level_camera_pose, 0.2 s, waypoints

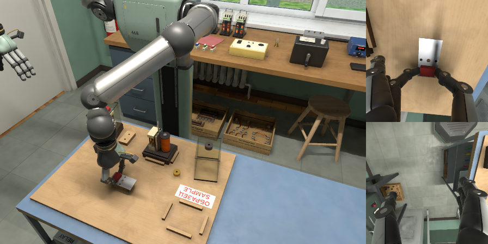R -668 486 900, 0 100 0, 92 0 -38, 126, tips 0 -75 145, 23 74 147, 0 74 147, -23 74 147. L -226 694 550, 1 100 4, -38 4 -93, 26, tips 0 23 144, 23 -89 140, 0 -20 146, -23 -87 141. Base. Camera 755, 0 64 77, 100 0 0
R333622475500600500592500462126t500500500i500500500m500500500r500500500 L443674387501600504462504407026t500500500i500500500m500500500r500500500 B500500500

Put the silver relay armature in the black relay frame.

L443670387501600504462504407011t500479491i500504502m500531485r500503501
